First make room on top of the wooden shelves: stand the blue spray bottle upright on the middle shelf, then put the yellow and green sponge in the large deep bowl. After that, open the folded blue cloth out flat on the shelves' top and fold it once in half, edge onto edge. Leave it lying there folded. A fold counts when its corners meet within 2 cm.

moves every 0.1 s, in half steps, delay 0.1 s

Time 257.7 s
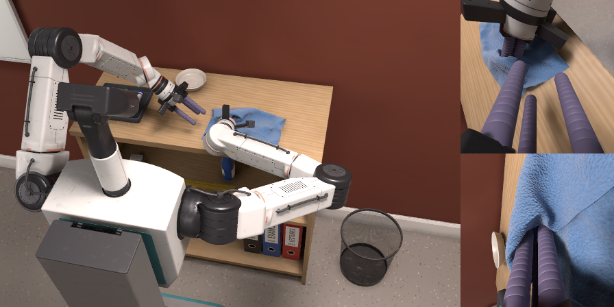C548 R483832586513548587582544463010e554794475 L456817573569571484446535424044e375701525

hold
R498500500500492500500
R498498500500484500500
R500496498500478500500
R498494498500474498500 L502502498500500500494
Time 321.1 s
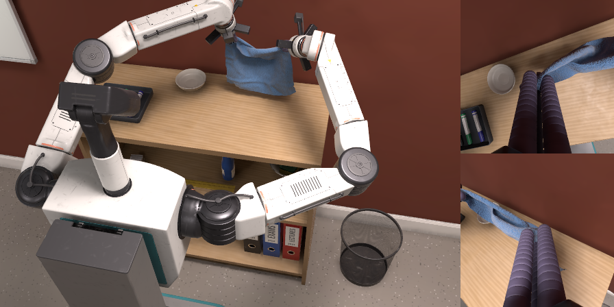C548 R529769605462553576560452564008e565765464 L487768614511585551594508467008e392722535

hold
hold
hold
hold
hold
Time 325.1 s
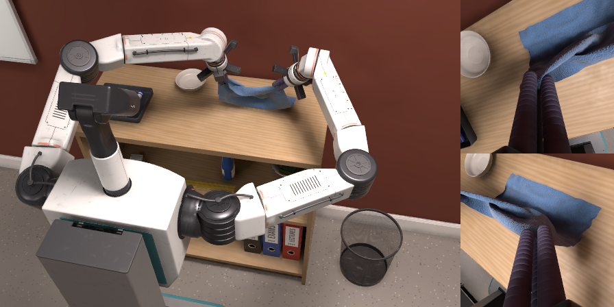C548 R523802589456576547562488578008e565767463 L477802598509592537591508459008e379728542

R483540448480498504500 L481542447482500504500
R483540448480500504500 L479544449482500504500
R485540450482500504500e502514489 L479544451482500504500e496524511
R485540450482500504500 L481544451480500504500e498528511
R485540450480500504500 L481544449481500506500e500524508
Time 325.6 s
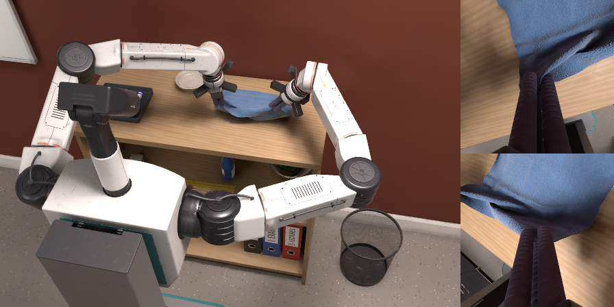C548 R519814575452581533562504579008e567769458 L473814584506597522590504458008e376731544

R488538451480500504500 L481542451483500506500e500524508
R487538456482498504500 L485540456484500503500e504526509
R486538462484498503500 L485540460486500503500e502526508
R490536471487500505500 L487538468488500502500e504526507
R493534477488500502500 L491536477490500502500e506526507
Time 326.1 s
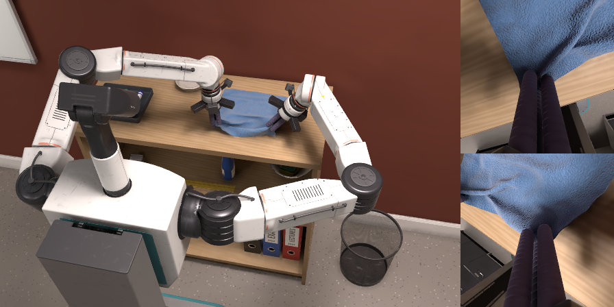C548 R516825563449584519561520577008e568771455 L469827572502600507590501457008e375737546

R494532481490500502500 L494532483492500502500e508526507
R495530485492500502500 L495530485494500501500
R496522489494500501500 L496520489496500501500
R496512493496500501505 L496512491496500501504
R495504495 L495506495
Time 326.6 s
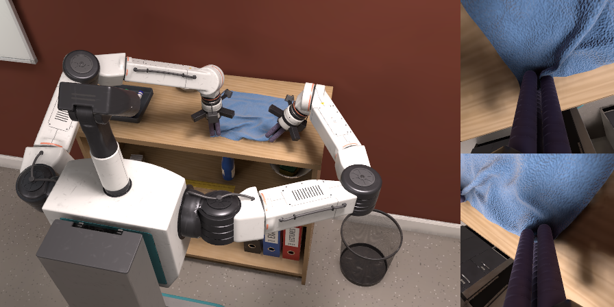C548 R516834560447584512561527575008e568773455 L468835568500600500590500457008e376742547

R495500495500500500510 L495502497500500500510
R494500493500500500505 L495502497500500500503
R494500493500500498506 L495502497
R492500491 L493502497500502500500
R490498490500500500521 L493502497500502500518
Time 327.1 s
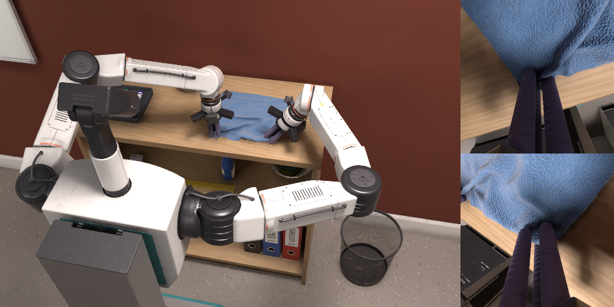C548 R515833558447584512561527575014e568773454 L468835567500600500590500457012e375742547

R490496490 L493502495
R492500489500500500513 L493502495500502500527
R492498489498500500500 L493502495
R492500491498500500510 L493502495500502500508
R490500492
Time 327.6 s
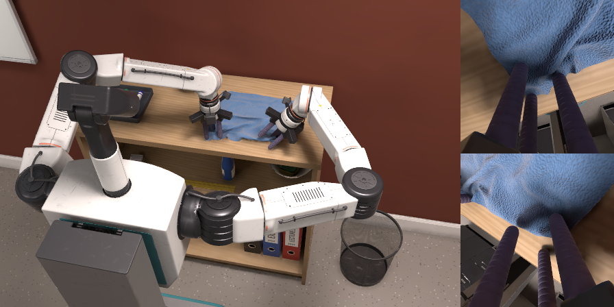C548 R513832556447584513560527575051e568772452 L467835567501600500590499456043e374742548

R492500491498500500504 L495502497500500500504
R492500491 L495502497
hold
hold
hold
R497494495 L495496497
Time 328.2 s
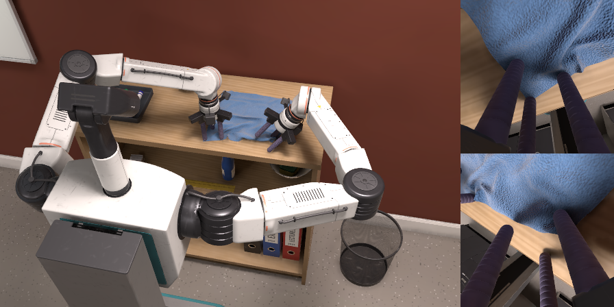C548 R512832555447584512560527575060e569772451 L466835566501600500590499456050e374741548

R497486496 L496488499
R498476500500500498500 L496478501
R499472504499500494497 L499472504
R507480515497502486500 L502478518502498500500
R516494527493502479495 L507486531502494500500
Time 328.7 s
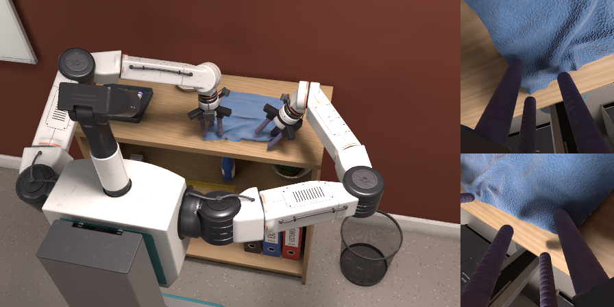C548 R512828555450586512561526574059e569771452 L466830567501600500590499456050e373739547

R520502535493502475500 L509494541500490500500e523518501
R522504538492502471500 L510498545500490500500e525524503
R525502540491502469500 L508498547500490500500
R524500538493504469495 L510496545502490500497
R524502538493504467500 L509496543502490500500
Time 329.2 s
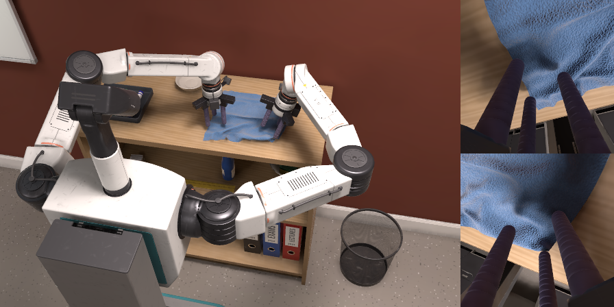C548 R519828566473596506568515572050e564767466 L469830580500600499593500464050e378742547

R524502538491502469500 L510496545502492500500
R522500534492502471500 L509500541502492500500
R518504529495502475500 L505504536502492500500
R510508516497502484500 L502508520
R503514504498500492500 L499512506500498500500
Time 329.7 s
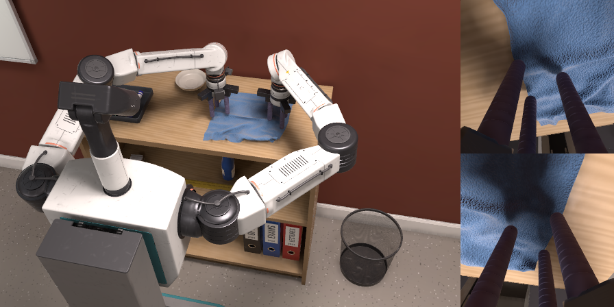C548 R525830576498600500572502569050e556760481 L472830591500600500596500471047e385746546

R500516500e495516507 L500516500
R498518498 L498518498502500500500
R498516498 L498514498
R497508496 L495508497
R493502487500500500497 L493502487
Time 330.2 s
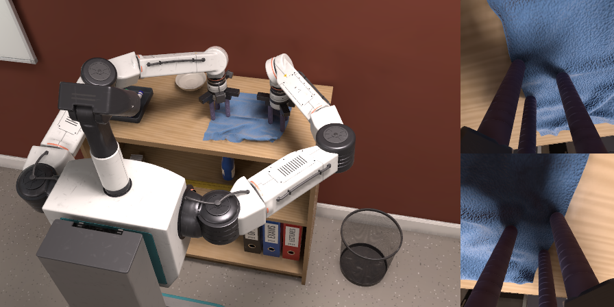C548 R526835576500600499572500569050e555763483 L472835592500600500596501472047e387748546

R491502475500500500508 L488502474500498500500e489502504
R486502462500498500500 L485502458e479498507
R484500452 L481502449500498500500
R483500448500498500500 L480502443
R483500448 L480502443500498500500
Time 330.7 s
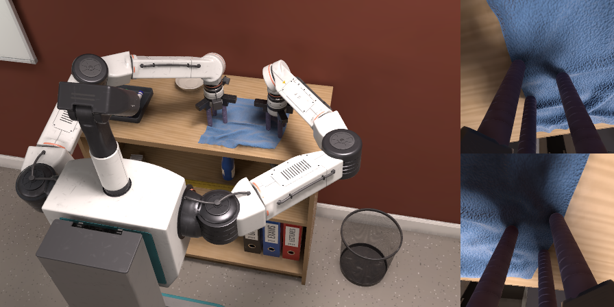C548 R523835567501600500571499570048e559763477 L469835582500600501596501473047e381745547

R481500449498498500500 L480502443498496500500
R481500449498496500500 L478502443498496500500
R481500449 L478502443e478490501
R483500450498498500500 L480502445500498500500
R485500458498498500500 L482502455498496500500
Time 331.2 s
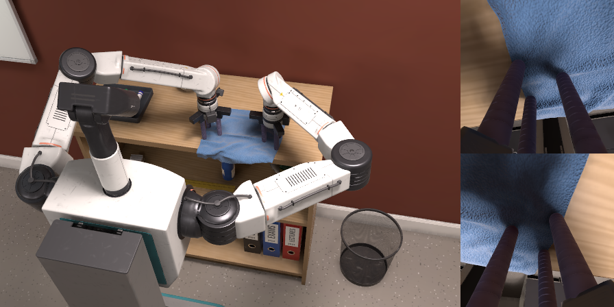C548 R519835554501600500569499572048e564763468 L464835567500600501597501475047e374739547

R489500470 L487502466
R495500485 L492502481
L495502495500500500500
R500500508500498500500 L498502509
R501500522 L501502522
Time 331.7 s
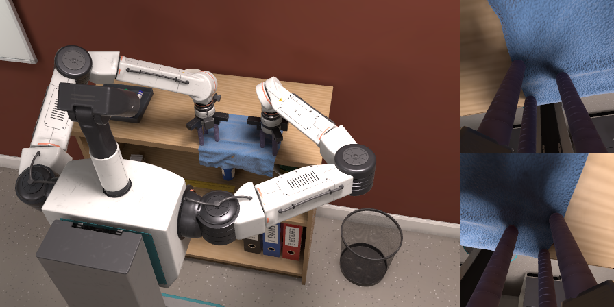C548 R517835549501600500569500573048e565763464 L462835562500600501597501477047e371736546

R504500538e489510533 L505502536
R508500547e484508538 L506502548e513524505
R509500551 L507502554e513530505
R509500551 L507502552
R508500549 L509502551
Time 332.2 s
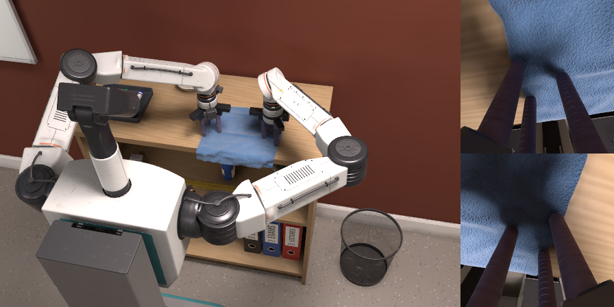C548 R519835561500600499568500573048e562763472 L464835574500600500597500477047e374740547

R508502549 L509502551
R509502551 L507502552
R508502549 L506502550
R507502542 L507502542
R506502527 L504502530
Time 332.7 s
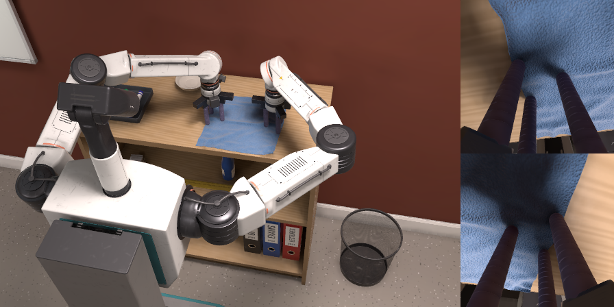C548 R522835575500600499568500573048e556763482 L467835588499600500597500477047e380745547

R503502514
L499502504
hold
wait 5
R498498498 L498498498
R498496500 L498496498
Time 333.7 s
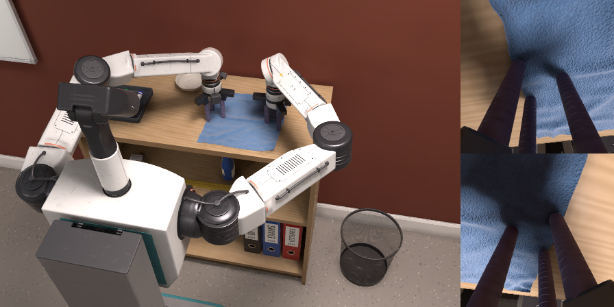C548 R522835577501600500568500573048e554762485 L467835591499600500597501477047e382746547

R498492502 L498492500
R499488504 L498488502e502512502
R497492507500500502500 L500492502500500498500e502514502
R498498509 L498500502
R499502506 L498504502
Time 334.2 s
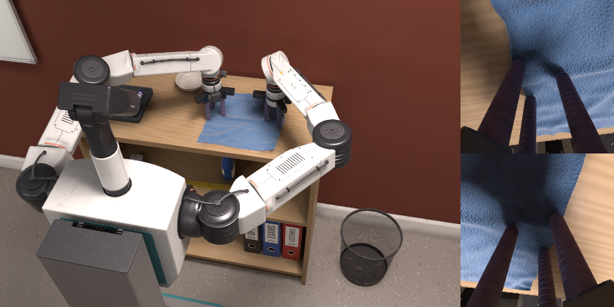C548 R522834579500600500568500573048e553762486 L468833591500600500597500477047e382747547

R498504502 L498506500500498500500
R498504498 L498506498
R498502498502502500496 L498502498500500500497
R496502499 L500502498
R494502499500500500490 L502502498500500500490
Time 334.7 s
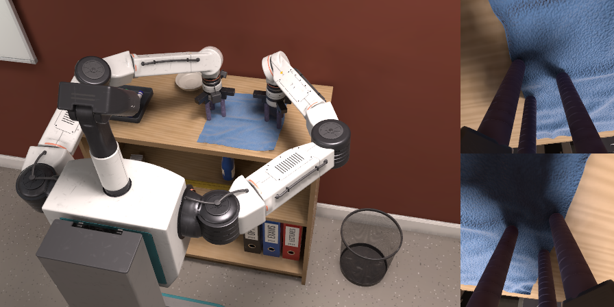C548 R522835580500600500569500573048e553762486 L468835592500600500597500477047e382748547

R492502500 L505502495
R490502500500500500490 L507502494500500498492
R488502501500500500490 L507502494
R488502501500500500494 L505502497500500500492
R488502501 L507502496
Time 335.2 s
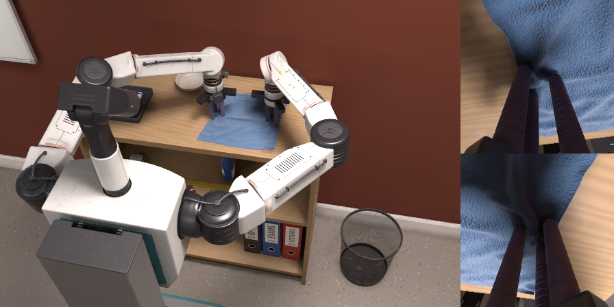C548 R521835580500600500569500573028e552762487 L469835591500600500597500477029e384748547

R490502500500500500492 L507502496500500500493
R490502500 L507502494
R488502501500500500495 L507502494500500498494
R488502501 L507502494
R490502500500500500497 L505502497500500500497
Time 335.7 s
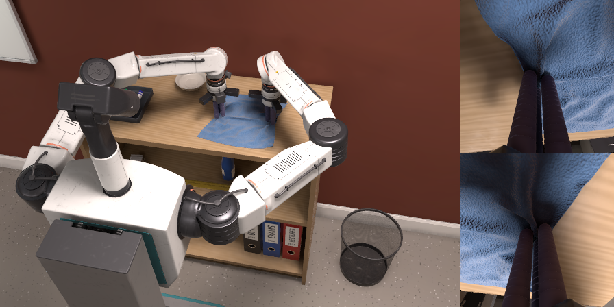C548 R518835581500600500569500573009e551762488 L472835591500600500597500478009e386748546

R494500499 L504500497
R496498499500500500497
R496498499500500500497 L500498498
R496498499500500500495
R497498496
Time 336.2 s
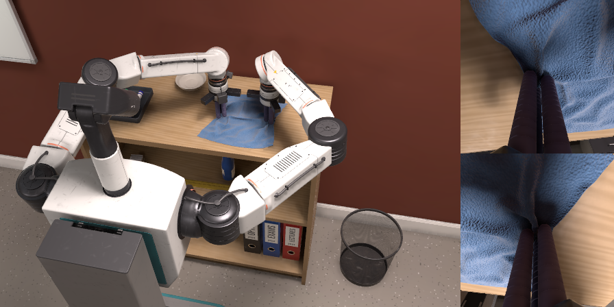C548 R517835581500600500569500573009e551762489 L473835591500600500597500478009e388748546

R498492498502500502500 L498494498502500498500
R498484500505500505500 L498484500503502493500
R498474500508498509500 L498474502503502487495
R498464502513498512500 L501464504506500482500
R497458505517500515500e520512471 L501458504508500480500
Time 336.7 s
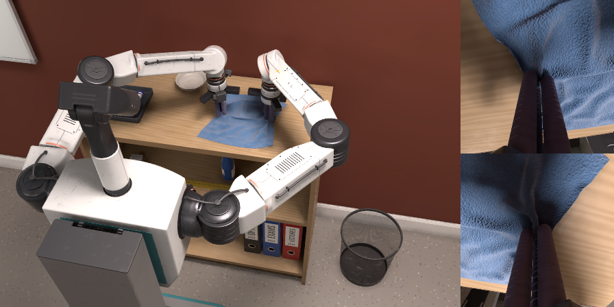C548 R517832582496600503568500573009e553762486 L473832591505600502597496477009e384746547

R499458504517500515500e519514472 L501456506506502478500e451494508
R498464502513498514500 L501464504504502481500e461502508
R496472503510498510500 L499472504505500485500e470498504
R498482502508500507500 L498480502504500491500e482500502
L498490500502500498490
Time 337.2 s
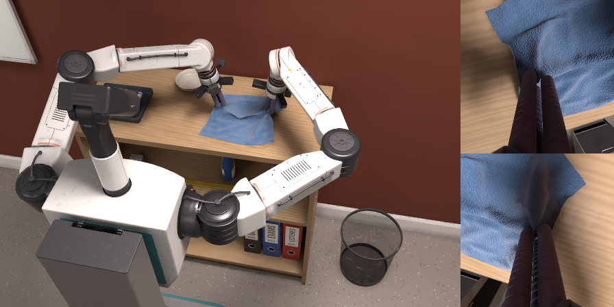C548 R517822583484597517568499574009e558764479 L474822593522597508595480475009e371742548

L498498498500500500500
hold
hold
hold
hold
hold
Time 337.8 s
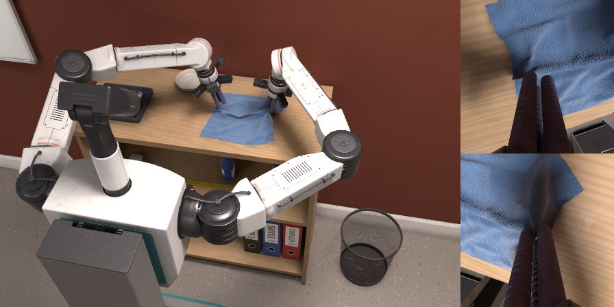C548 R517821583483597518568498573009e559764478 L474821593523597509595479475009e370742548

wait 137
L498500498498502502508
R496500499 L495504497497504505512
R494502499 L493508497495504507500
R491502498 L491508498496506509526
R491500498 L491510498494506509500
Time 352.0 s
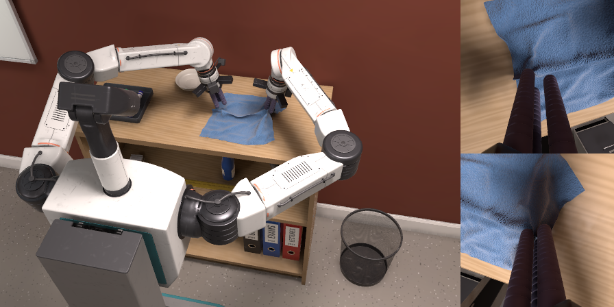C548 R517822583483597518568498574008e558764478 L474822593520598506595482474021e372743548

R492500500500500502500 L491510498494506509514
R492502500 L493510497494506511500
R492502500 L493512497494506511505
R491502498 L493516497496506509500
R491502498500498500500 L493522497
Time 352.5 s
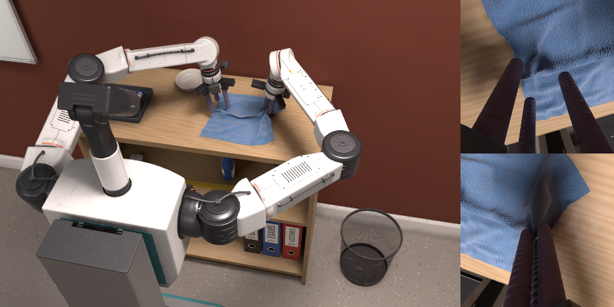C548 R515823583482597518568499573008e558765478 L472826593510599499594490469054e379746548

R492500500 L497526496499502504500
R494498499 L498528498
L498524500
L498516498502498500500
L497508496502498500497
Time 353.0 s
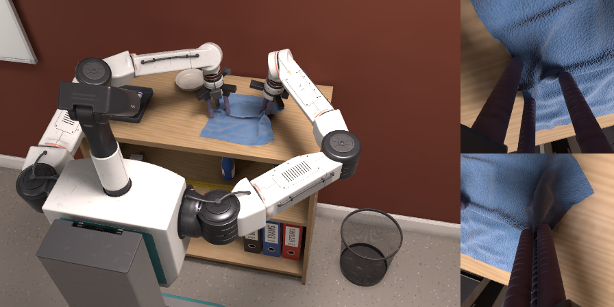C548 R514824584481597518567499574008e558765479 L472833593507600497594493467054e382750548

L497504496
R498498498 L498502498
hold
hold
hold
hold
